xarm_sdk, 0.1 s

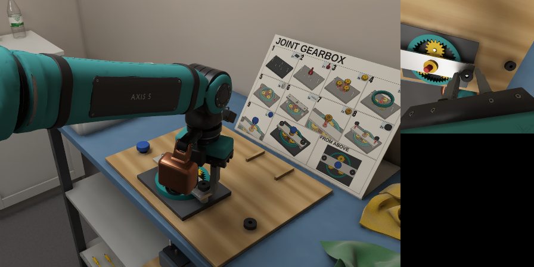R 504 -30 70, -1 0 -100, 17 -99 0, 35. Camera -35 -408 591, 70 50 -51, 58 -81 -1
arm.set_servo_cartesian([503.8, -30.0, 70.0, -180.0, 0.3, 9.7])
arm.set_gripper_position(274)

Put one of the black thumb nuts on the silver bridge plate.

arm.set_servo_cartesian([504.1, -29.3, 70.0, -180.0, 0.4, 10.2])
arm.set_gripper_position(324)
